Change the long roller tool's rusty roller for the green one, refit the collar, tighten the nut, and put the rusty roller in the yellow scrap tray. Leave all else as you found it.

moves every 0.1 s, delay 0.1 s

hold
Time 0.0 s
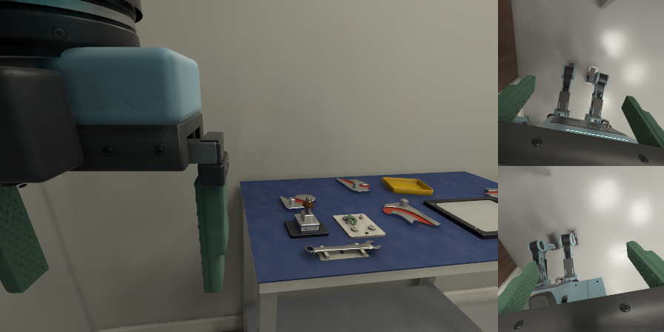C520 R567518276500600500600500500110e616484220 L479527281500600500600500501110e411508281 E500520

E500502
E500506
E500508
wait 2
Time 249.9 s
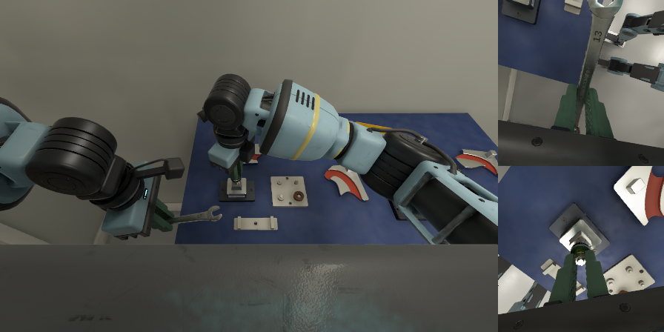C554 R492616328501600499567500574013e563577305 L461605292521598502508500400012e373543280 E500554

R500500500501540500500
R500500500501539500500
R500500500500539500500
R500500500500540500500
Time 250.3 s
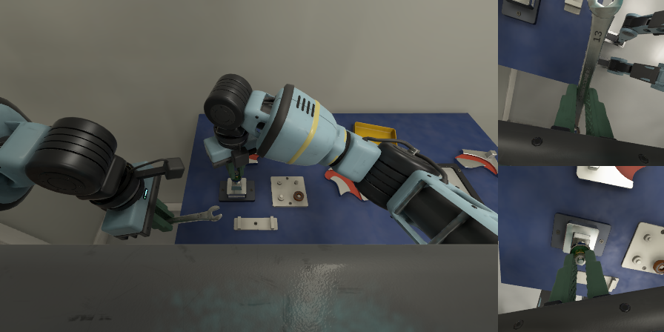C554 R492616328500600499597500524013e561581303 L461605292521598502508500400012e373543280 E500554

R500500500500540500500
R500500500501539500500
R500500500501539500500
R500500500500540500500
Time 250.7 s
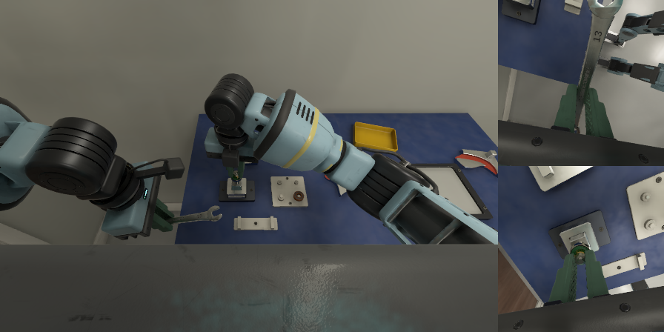C554 R492616328500600499594500465013e559586300 L461605292521598502508500400012e373543280 E500554

R500500500500495500500
hold
hold
hold
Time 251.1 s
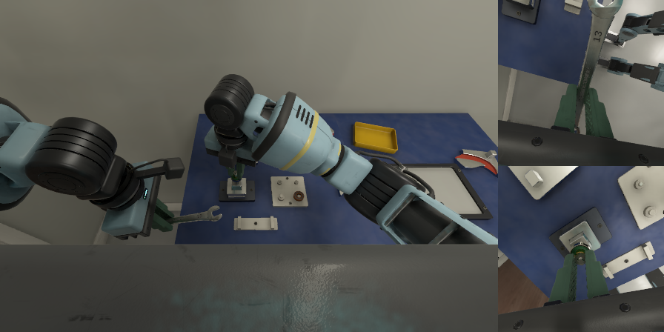C554 R492616328500600500595500469013e559586300 L461605292521598502508500400012e374543281 E500554

hold
R500500500500500500515
R500500500500500500509
hold
hold
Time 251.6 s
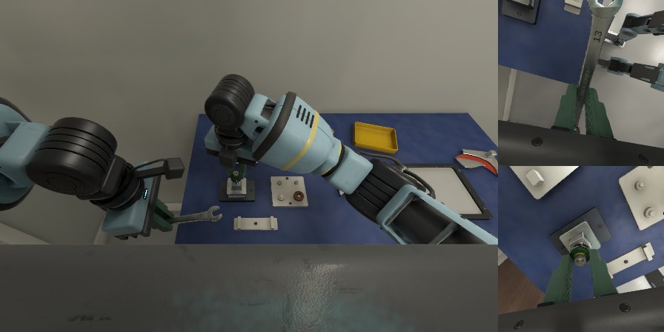C554 R492616328500600500595500469022e559586300 L461605292521598502508500400012e373543280 E500554

hold
R500500500500490500500
R500500500500471500500
R500500500500456500500
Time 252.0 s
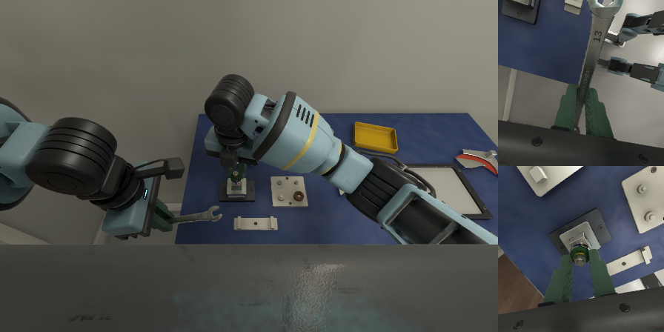C554 R492616328500600500599500489022e560585301 L461605292521598502508500400012e373543280 E500554

R500500500500450500500
R501500500500449500500
R500500500499452500500
R500499500499469500500
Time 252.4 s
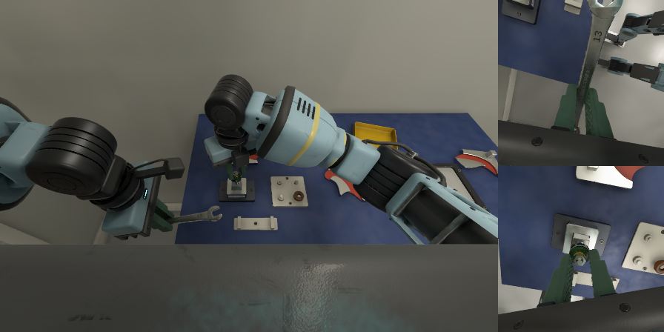C554 R492616328500600499581500559022e562580304 L461605292521598502508500400012e373543280 E500554

R500500500500488500500
hold
hold
hold
R500500500500500500494
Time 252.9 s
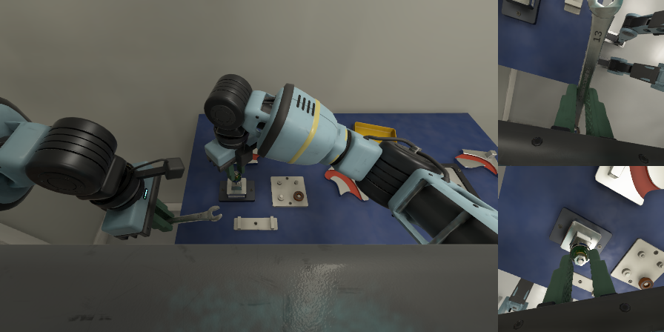C554 R492616328500600499574500567022e562579304 L461605292521598502508500400012e373543281 E500554

hold
R500500500500500500494
hold
hold
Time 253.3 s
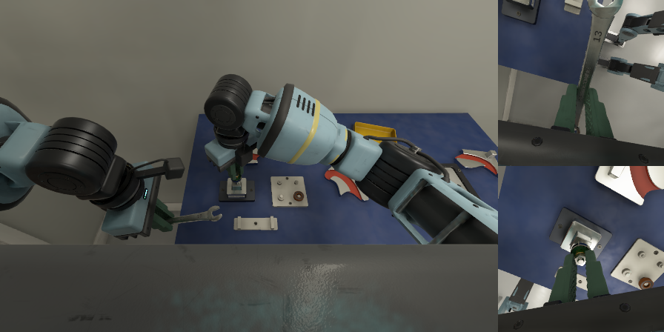C554 R492616328500600499574500567013e562579304 L461605292521598502508500400012e373543280 E500554

hold
R500500500500500500496
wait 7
R500500500500502500500
R500500500500507500500
R500500499500510500500
R500500500500511500504
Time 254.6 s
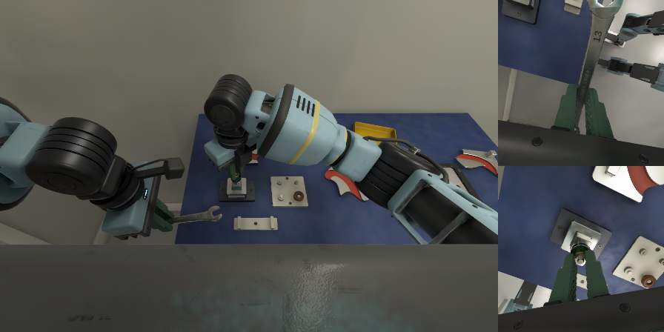C554 R492616328500600500581500559013e562580304 L461605292521598502508500400012e373543280 E500554

R500500500500510500500
R500500500500508500500
R500500500500505500500
R500500500500504500500
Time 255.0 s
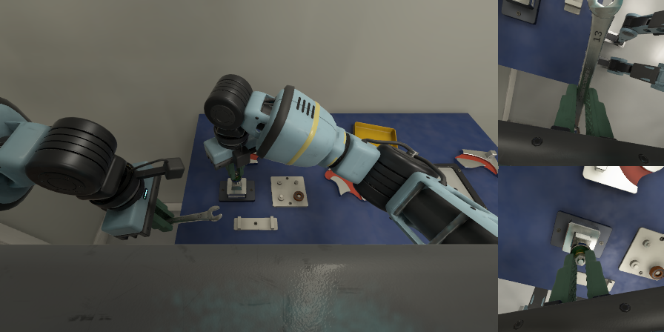C554 R492616328500600499586500550013e562581303 L461605292521598502508500400012e373543280 E500554

R500500500500504500500
R500500500500504500500
R500500500500504500500
R500500500500503500500
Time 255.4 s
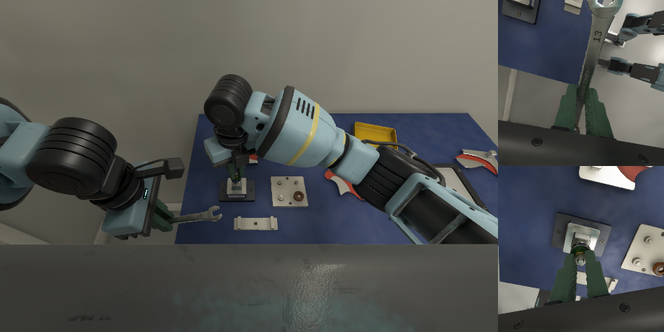C554 R492616328500600499589500546013e561581303 L461605292521598502508500400012e373543280 E500554

R500500500500503500500
R500500500500504500500
R500500500500504500500
R501500500500504500500
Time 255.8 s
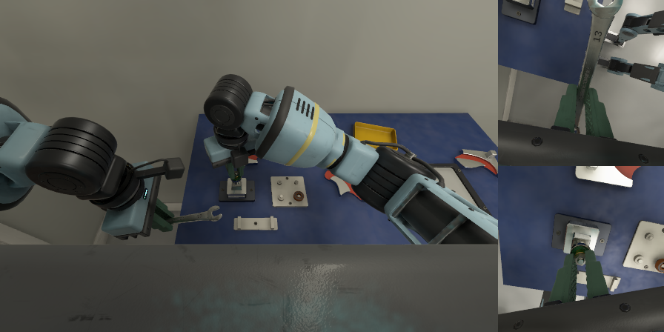C554 R492616328500600499591500540013e561581303 L461605292521598502508500400012e373543280 E500554

R501500500500504500500
R500500500500504500500
R500500500500503500500
R500500500500503500500
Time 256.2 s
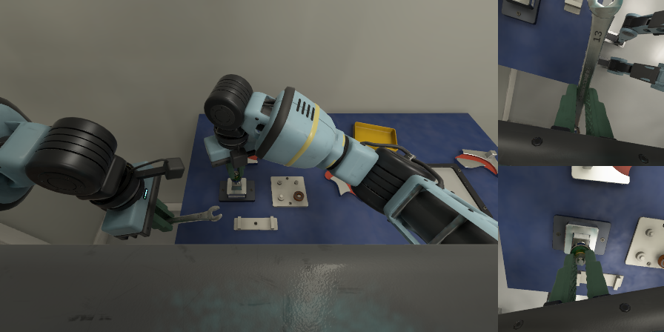C554 R492616328500600499593500536013e561582302 L461605292521598502508500400012e373543281 E500554

R500500500500504500500
R500500500500504500500
R500500500500504500500
R501500500500504500500
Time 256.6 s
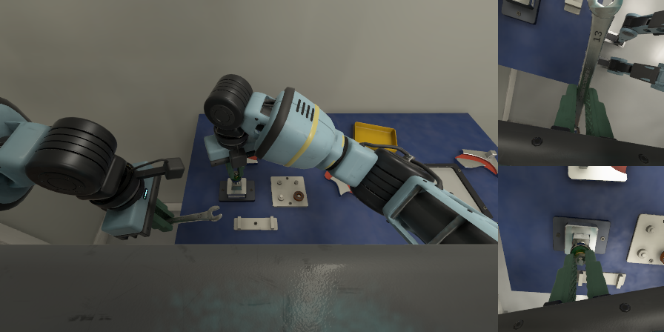C554 R492616328500600499595500531013e561582302 L461605292521598502508500400012e373543280 E500554

R501500500500504500500
R500500500500504500500
R500500500500503500500
R500500500500499500500
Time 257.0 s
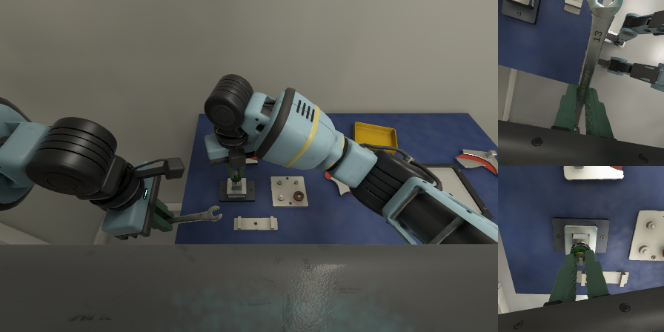C554 R492616328500600499597500526013e561583302 L461605292521598502508500400012e373543280 E500554

hold
hold
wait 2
R500500500500500500515
R500500500500500500509
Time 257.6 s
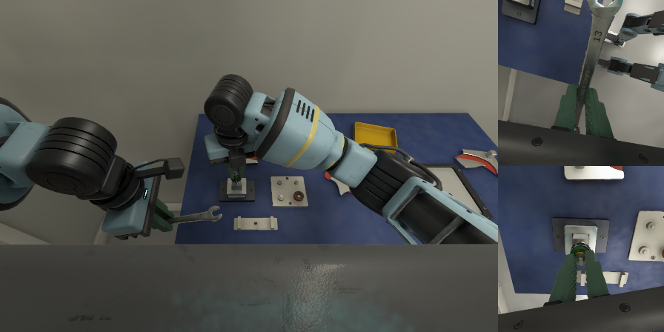C554 R492616328500600499596500528013e561583302 L461605292521598502508500400012e373543281 E500554

hold
hold
hold
hold
R500500500500490500500
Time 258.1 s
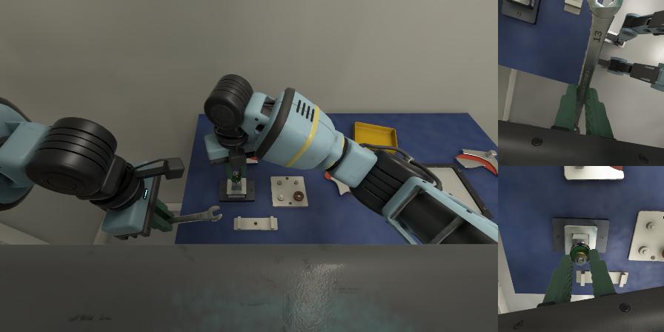C554 R492616328500600499596500527022e561583302 L461605292521598502508500400012e373543280 E500554

R500500500500471500500
R500500500500460500500
R500500500500472500500
R501500500500489500500
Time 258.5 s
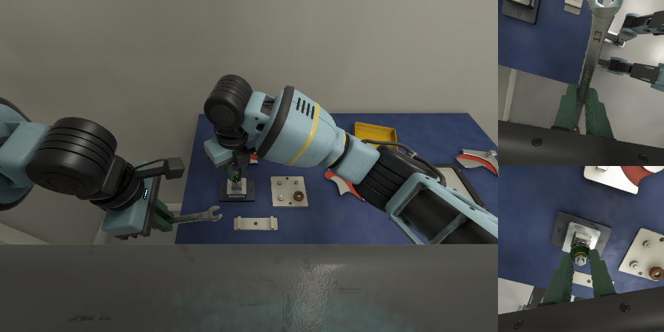C554 R492616328500600499577500564022e562580304 L461605292521598502508500400012e373543280 E500554

R501500501
hold
hold
hold
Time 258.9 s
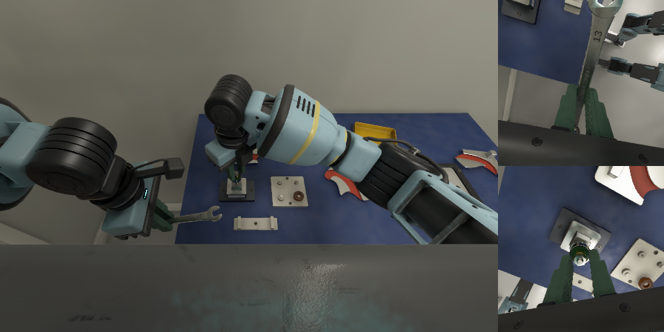C554 R492616328500600499574500567022e562580304 L461605292521598502508500400012e373543281 E500554

R500500500500500500478
hold
hold
R500500500
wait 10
R500500500500503500500
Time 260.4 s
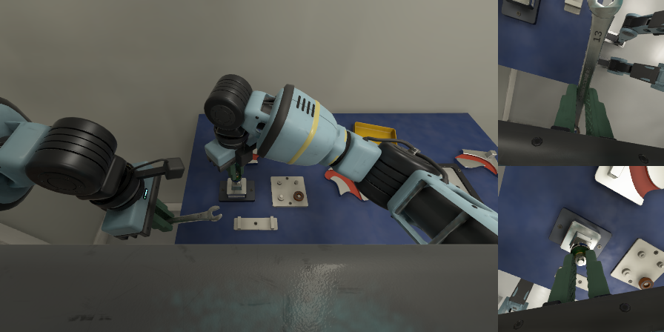C554 R492616328500600499574500567014e562580304 L461605292521598502508500400012e373543281 E500554

R500500500500507500500
R500500500500510500500
R500500500500509500500
R500500500500506500500
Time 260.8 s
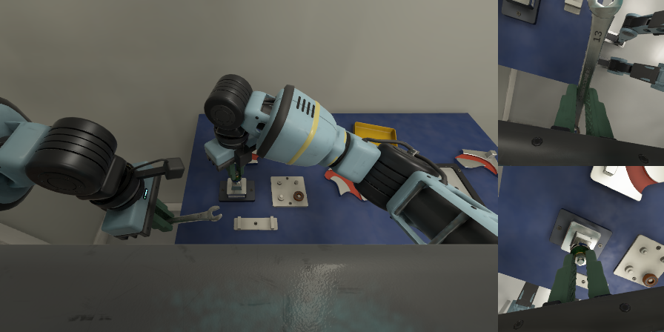C554 R492616328500600499581500559014e562581303 L461605292521598502508500400012e373543281 E500554

R500500500500504500500
R500500500500504500500
R500500500500504500500
R500500500500507500500
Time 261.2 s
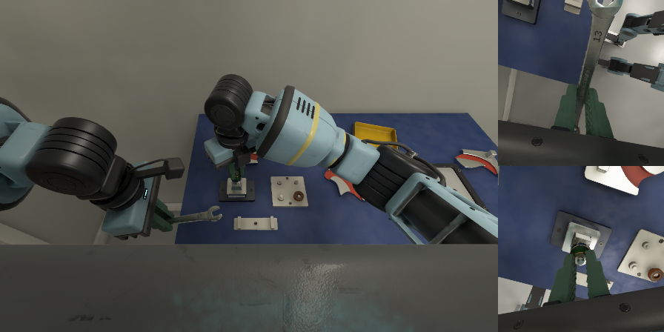C554 R492616328500600499585500553014e561581303 L461605292521598502508500400012e373543280 E500554

R500500500500509500500
R500500500500510500500
R500500500500511500500
R500500500500511500500
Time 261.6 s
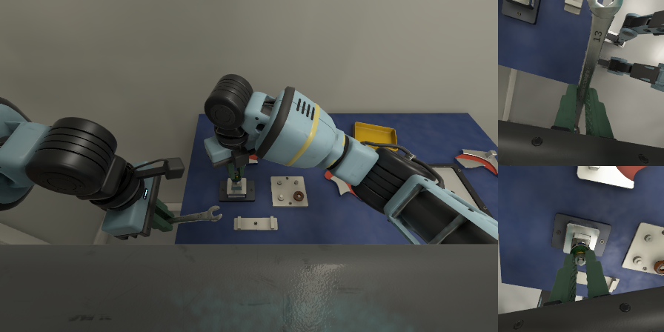C554 R492616328500600499591500541013e561582302 L461605292521598502508500400012e373543281 E500554

R500500500500510500500
R501500500500510500500
R501500500500511500500
R500500500500511500500
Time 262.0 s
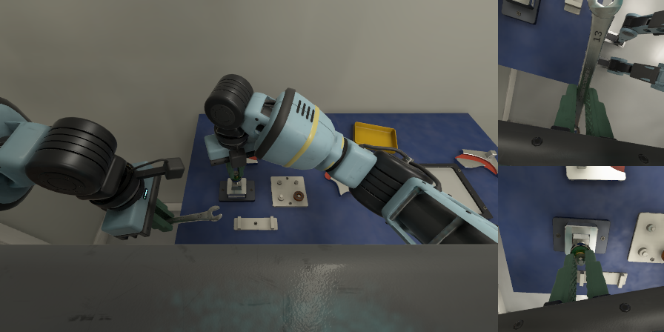C554 R492616328500600499597501524012e561584301 L461605292521598502508500400012e373543280 E500554

R500500500500508499500
R500500500500505500500
R501500500500504500500
R500500500500499500500
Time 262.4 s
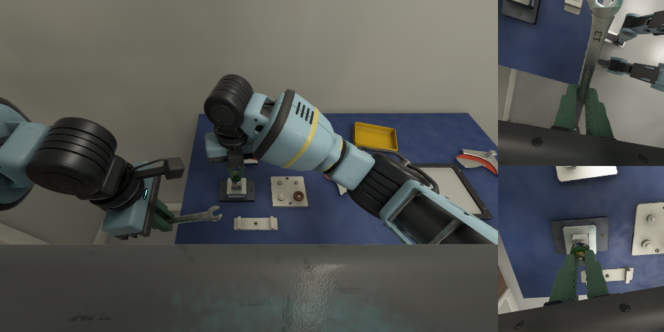C554 R492616328500600499599500515012e560584301 L461605292521598502508500400012e373543280 E500554

hold
hold
hold
hold
R500500500500499500514
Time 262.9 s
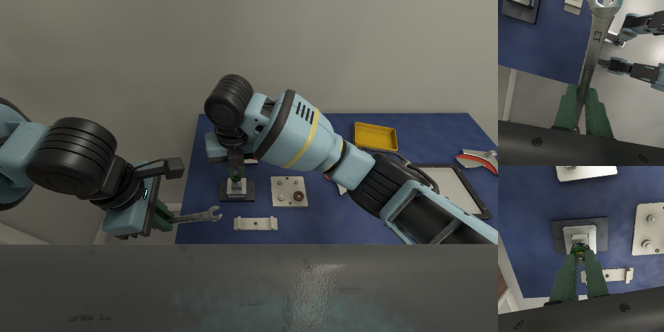C554 R492616328500600499599500517012e560584301 L461605292521598502508500400012e373543281 E500554

R500500500500500500509
R500500500500500500500
hold
hold
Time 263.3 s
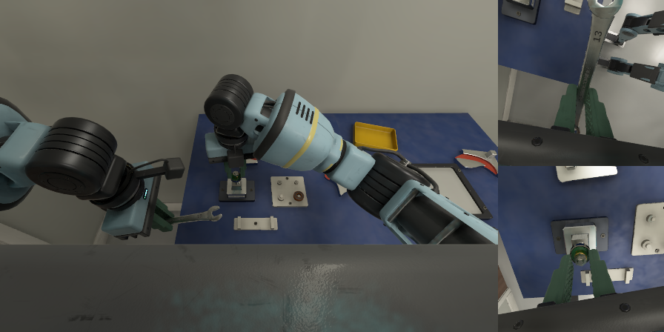C554 R492616328500600499599500517021e560584301 L461605292521598502508500400012e373543280 E500554

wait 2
R500498500 L500501501500499500500
R500496500e502493504 L499503502500498501500
R500495500e504490506 L499504503500498502500
R501495500e504490505 L500504503499497502500
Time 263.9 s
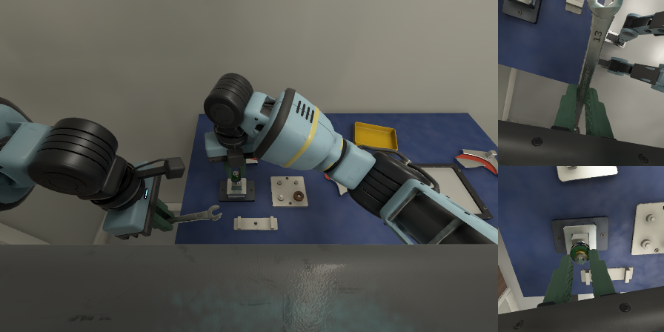C554 R492615328500600499598500517021e561582303 L461606292520598502510500400012e374544281 E500554

R500495500500497500500e503491505 L500505504499497501500
R500493501500494500503e503488506 L500505505500497501500
R501493502500490500500e505485507 L499506505500496502500
R502492503500486500500e507481508 L499505505500496502500
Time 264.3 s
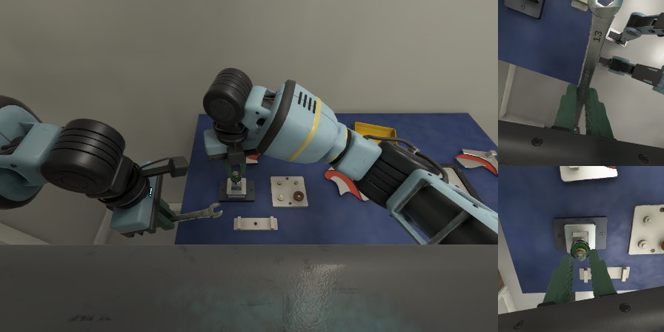C554 R492612328500600499597500523024e562577305 L460608294517598502514500401012e375544283 E500554

R504494503500485500500e509480508 L500506505499496502500
R505495504500484500500e510480507 L500506505499496502500
R505495506500483500500e509480506 L499505506500496502500
R506497506500483500500e509481505 L499505506500496503500
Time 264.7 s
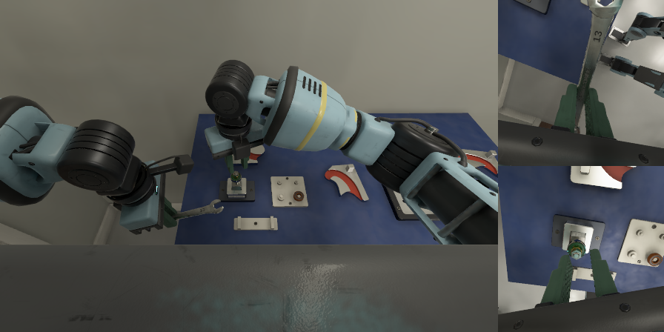C554 R494609330500600500587500549024e566568308 L460611297514599502521499402012e377545285 E500554

R506499506500483500500e508487503 L499506507499495503500
R507499507500483501500 L500506508499495502500
R507500508499483500500 L500506507500496502500
R506500507500482500503 L501506507500495503500
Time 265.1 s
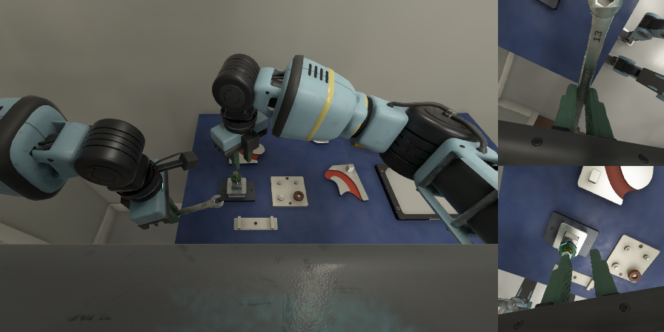C554 R497609334500600499572500569024e569564309 L460614300510600502528499404012e380546287 E500554

R505500506500482500500 L501505508499495503500
R506500507500482500500 L501504509499495502500
R506501507500483500500 L501503508500496502500
R506501507500483500500 L501503508500495503500
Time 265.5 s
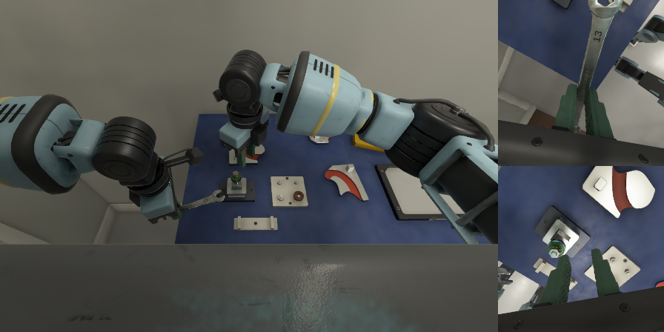C554 R499609336500600499553500585027e570563309 L460616303506600501534499406012e383547290 E500554

R506501506500483500500 L502503508499495503500
R505501506500484500500 L503503508499496502500
R505502507500485500500 L503502508500496502500
R505501507500485501503 L503501508500496502500
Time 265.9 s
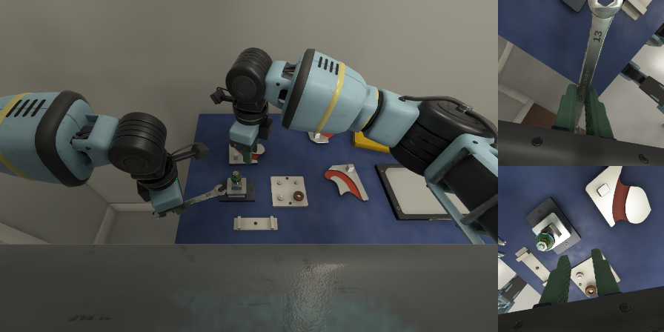C554 R501610339500600499531501595027e572562310 L461617307502600501540500409012e386548293 E500554

R505501506500486501500 L504501508500497502500
R505501506501487500500 L504500507
R504501505501488500500 L505500507500500500500
R504501504500489500500 L505501506
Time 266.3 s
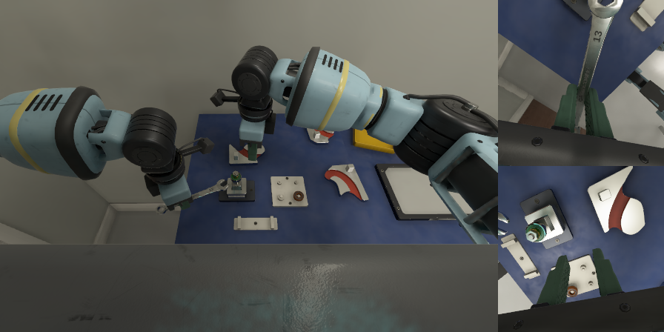C554 R503610342500600500508500600030e573561310 L463617310500600500544501410012e389548295 E500554

R503501504500490500500 L505501506
R502501504500492500500 L505500506
R501500502500495500500 L504500505
L504500504
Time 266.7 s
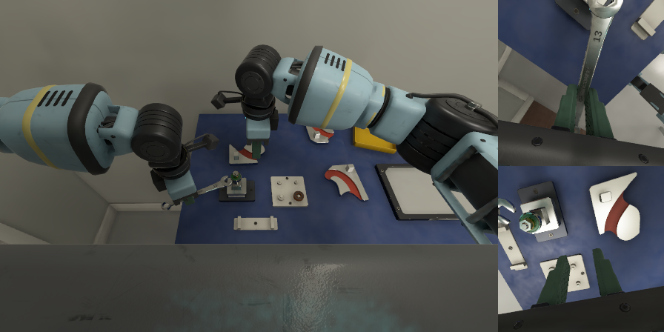C554 R504611343500600500496500600030e574561310 L465618313500600500543500410012e391548296 E500554

L504500503
L503500502
hold
L500499501
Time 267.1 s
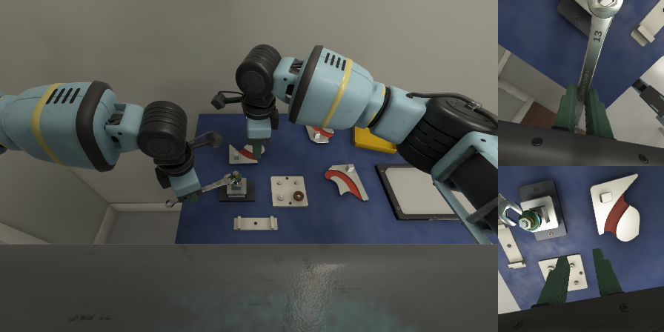C554 R504611343500600500496500600030e574561310 L466618314500600500543500410012e392548297 E500554

hold
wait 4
L499500499
hold
hold
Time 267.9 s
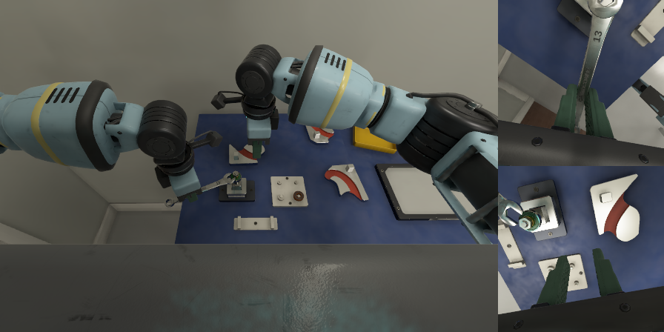C554 R504611343500600500496500600030e574561310 L466618314500600500543500410012e392548297 E500554

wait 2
L501499501
L502499502
L502499502
L502500502
hold
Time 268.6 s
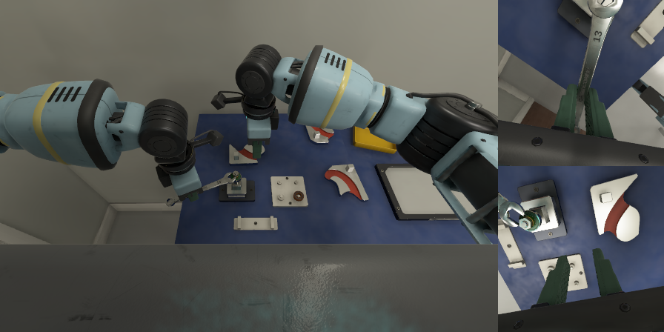C554 R504611343500600500496500600030e574561310 L467618314500600500543500410012e393548298 E500554

L501500501
L502500502
L503500502
L502500502
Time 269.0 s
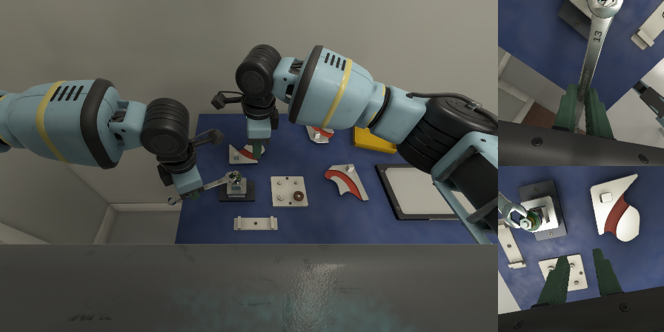C554 R504611343500600500496500600030e574561310 L468618315500600501543500410012e394548298 E500554

L502500502
L502499502
L502500502
L502500502
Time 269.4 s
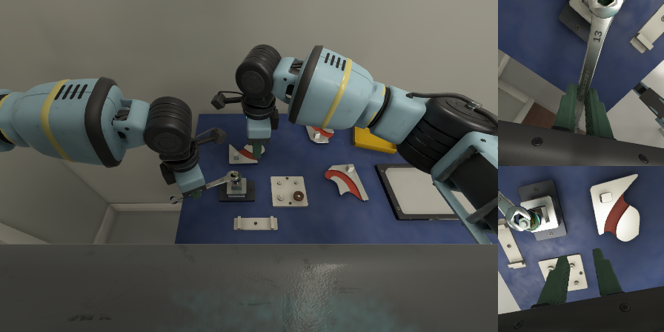C554 R504611343500600500496500600030e574561310 L468618316500600500543500410012e395548299 E500554

L502500502
L502499502
hold
hold
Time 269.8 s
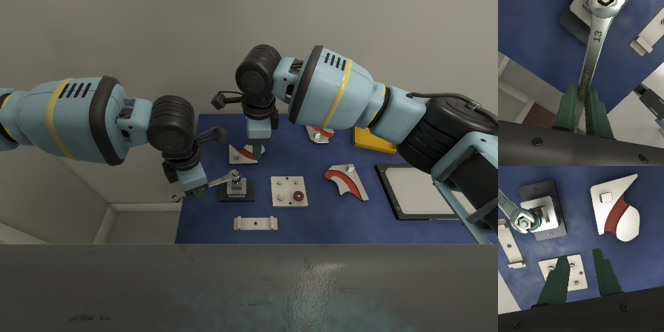C554 R504611343500600500496500600030e574561310 L469617317500600500543500410012e395548299 E500554

L500500500
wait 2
L500500502500501500500
L500500504500503500500
L499500505500505500500
L499500505500506500500
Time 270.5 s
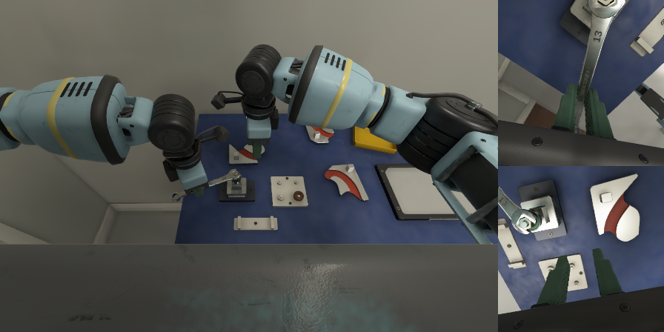C554 R504611343500600500496500600030e574561310 L469618318500600500539500408012e396548299 E500554

L499500504500504500500
L500500502500502500500
L500500501
hold
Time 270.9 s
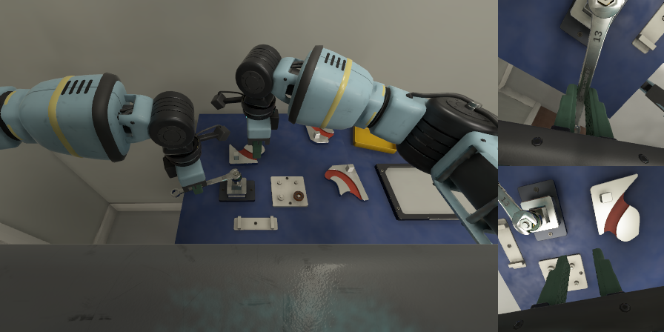C554 R504611343500600500496500600030e574561310 L469618319500600500535500407012e396548299 E500554

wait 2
L500500501e501496501
L499500502500502500500
L499500503500503500500
L499500503500503500500
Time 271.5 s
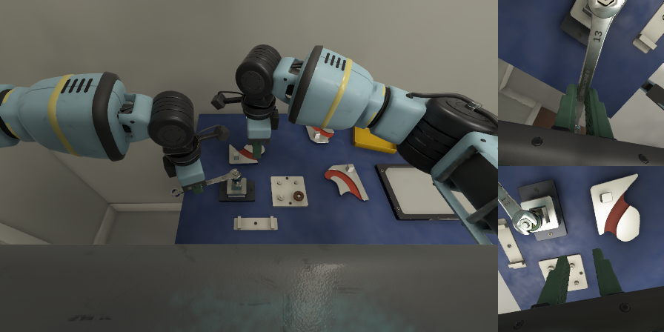C554 R504611343500600500496500600030e574561310 L469618319500600500534500406012e395547299 E500554

L500500502500503500500
L500500501
hold
hold
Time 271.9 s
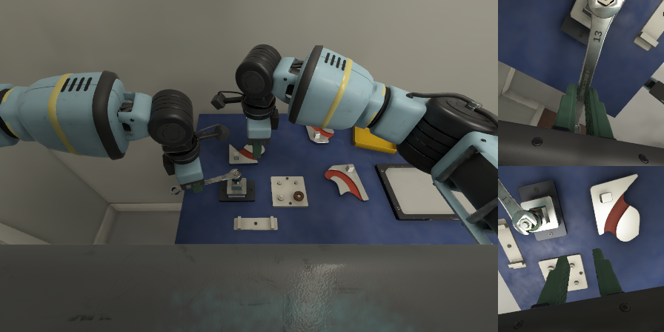C554 R504611343500600500496500600030e574561310 L468618320501600500531500405012e395547299 E500554

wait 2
L500500501
L500500502500502501500
L499500503501503501500
L499500503501504500500
L499500503500503500500
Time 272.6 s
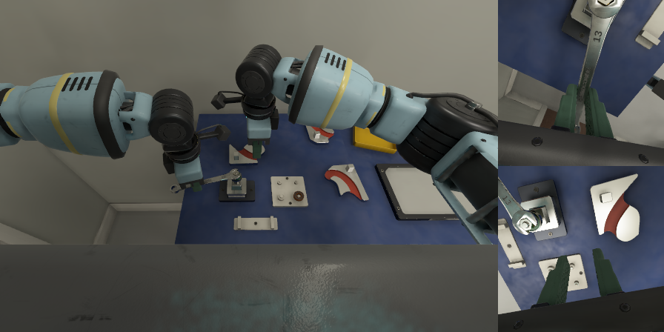C554 R504611343500600500496500600030e574561310 L468618321500600500527500404012e396547299 E500554

L500500501
hold
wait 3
L500500501500501500500
L500500502500502500500
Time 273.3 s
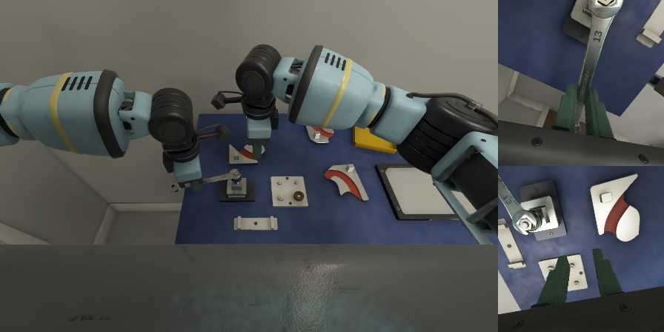C554 R504611343500600500496500600030e574561310 L468618321500600500525500403012e396547299 E500554

L500499503500503500500
L499499503500504500500
hold
L500500501
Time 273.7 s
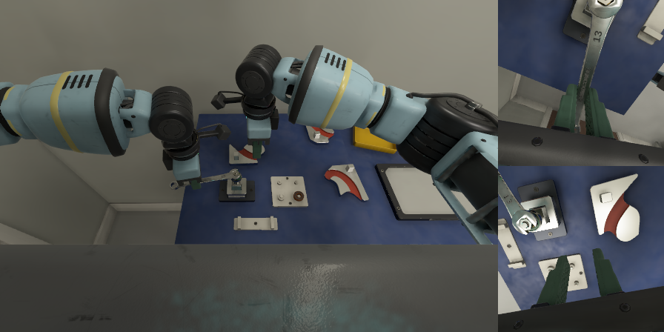C554 R504611343500600500496500600030e574561309 L468617322500600500521500402012e396547299 E500554

L500500501501501500500
hold
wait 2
L500500500500501500500
L500499502500502500500
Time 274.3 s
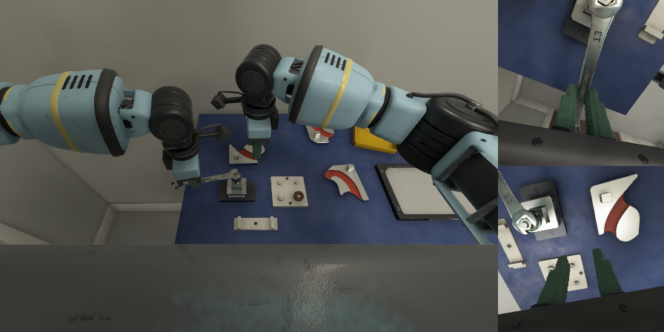C554 R504611343500600500496500600030e574561310 L468618322500600500520500402012e396547299 E500554

L500499503500503500500
L500500503500504500500
L500500502
L500500501
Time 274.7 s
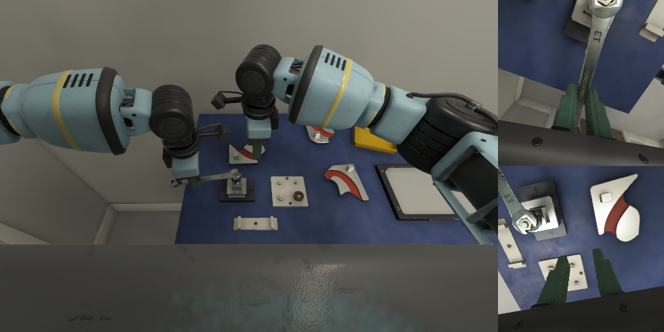C554 R504611343500600500496500600030e574561310 L467618324500600500516500401012e396547299 E500554

hold
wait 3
L500500502500502500500
L499500505500505500500
L499500506500506500500
